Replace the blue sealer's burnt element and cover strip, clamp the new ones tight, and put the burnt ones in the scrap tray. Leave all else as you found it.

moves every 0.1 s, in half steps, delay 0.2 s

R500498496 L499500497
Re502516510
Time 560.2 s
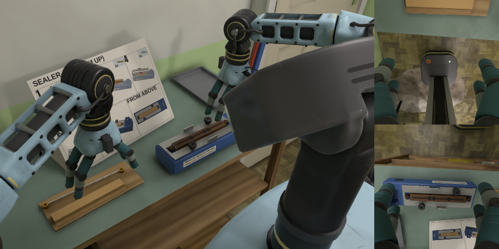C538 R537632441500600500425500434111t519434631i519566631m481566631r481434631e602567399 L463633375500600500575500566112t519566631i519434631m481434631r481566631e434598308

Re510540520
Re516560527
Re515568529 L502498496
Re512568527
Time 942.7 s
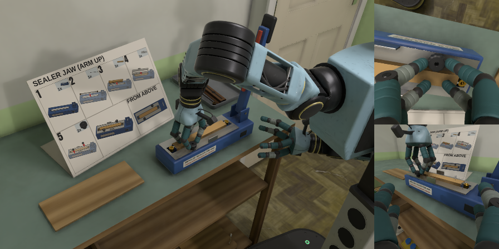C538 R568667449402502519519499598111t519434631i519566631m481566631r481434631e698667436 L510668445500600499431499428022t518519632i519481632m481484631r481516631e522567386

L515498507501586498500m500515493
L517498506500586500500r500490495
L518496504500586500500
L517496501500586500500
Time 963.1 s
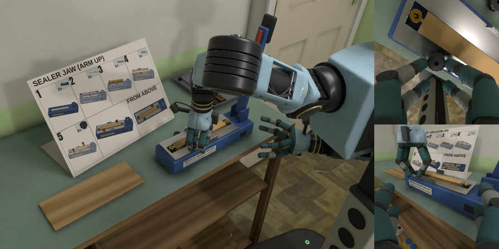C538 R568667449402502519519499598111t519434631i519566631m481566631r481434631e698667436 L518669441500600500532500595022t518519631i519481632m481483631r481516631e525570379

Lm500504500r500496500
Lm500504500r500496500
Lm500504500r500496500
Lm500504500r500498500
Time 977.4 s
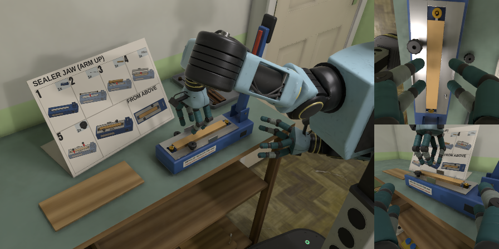C538 R568667449402502519519499598111t519434631i519566631m481566631r481434631e698667436 L513660455500600500432500573032t518524631i519476631m481476631r481524631e518572386

L489500528502460501500
L487500527502460501500
L488502525500458500500
L488502525500458500500
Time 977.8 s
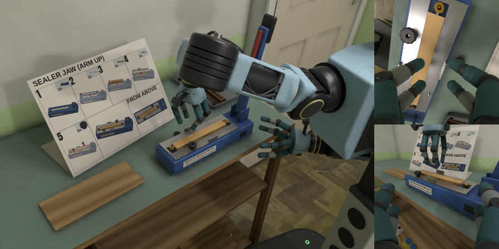C538 R568667449402502519519499598111t519434631i519566631m481566631r481434631e698667436 L511661460500600500416500555032t518524631i519476631m481476631r481524631e516574390

L488504525500458500500
L488504525502460501500
L488504525502460501500
L489502524500460500500
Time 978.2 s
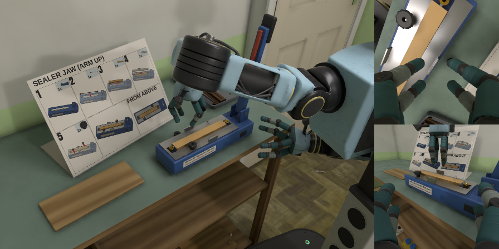C538 R568667449402502519519499598111t519434631i519566631m481566631r481434631e698667436 L509661465500600500404500529032t518524631i519476631m481476631r481524631e512577394

L487502523500460500500
L488502521500460500500
L489504519502462501500
L489504519502462501500
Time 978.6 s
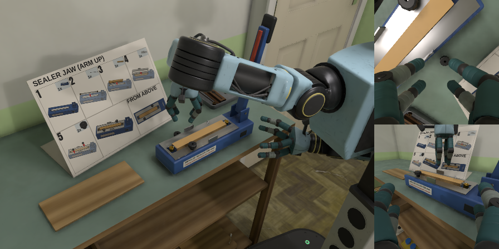C538 R568667449402502519519499598111t519434631i519566631m481566631r481434631e698667436 L506662468500600500400500509032t518524631i519476631m481476631r481524631e511579397

L490506517502462501500
L488506516500462500500
L489508515500464500500
L486510516500464500500
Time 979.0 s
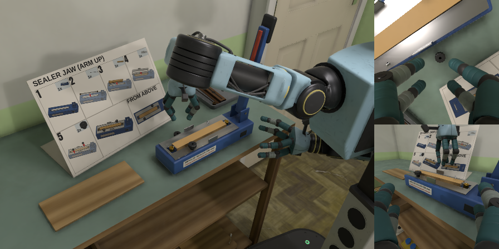C538 R568667449402502519519499598111t519434631i519566631m481566631r481434631e698667436 L504663471500600500401500486032t518524631i519476631m481476631r481524631e510579400

L487514514499464502500
L488518512501466503500
L490522511502466501500
L492524512502468501500
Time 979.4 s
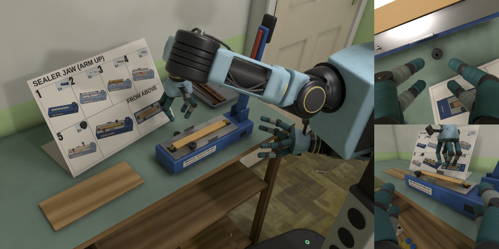C538 R568667449402502519519499598111t519434631i519566631m481566631r481434631e698667436 L502665474500600500406500465032t518524631i519476631m481476631r481524631e509579404

L493524510500470500500
L495528506500472500500
L498532504500476500500
L500542500502482501500
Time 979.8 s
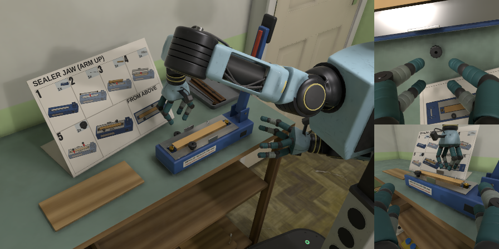C538 R568667449402502519519499598111t519434631i519566631m481566631r481434631e698667436 L500670476500600500414500448032t518524631i519476631m481476631r481524631e508579408

L503548499502488501500
L503536499502492501500
hold
L503504499
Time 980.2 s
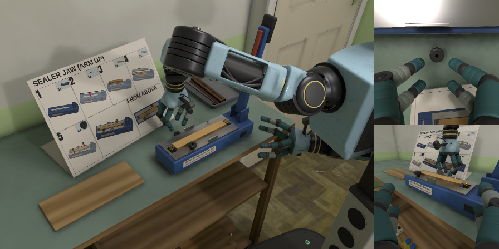C538 R568667449402502519519499598111t519434631i519566631m481566631r481434631e698667436 L499677476500600500420500440032t518524631i519476631m481476631r481524631e508580412

L503500499500500500500
hold
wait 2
L501502498
L500506500
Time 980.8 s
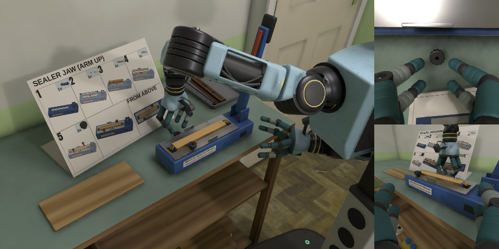C538 R568667450402502519519499598111t519434631i519566631m481566631r481434631e698667436 L499679476500600500421500439032t518524631i519476631m481476631r481524631e507581413

L500512500
L500514500
L503516499
L503514499
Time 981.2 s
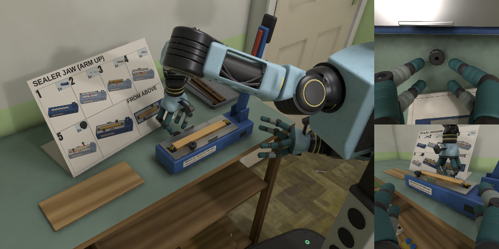C538 R568667449402502519519499598111t519434631i519566631m481566631r481434631e698667436 L499680476500600500421500439032t518524631i519476631m481476631r481524631e507581414

L503514499
L502512501
hold
hold
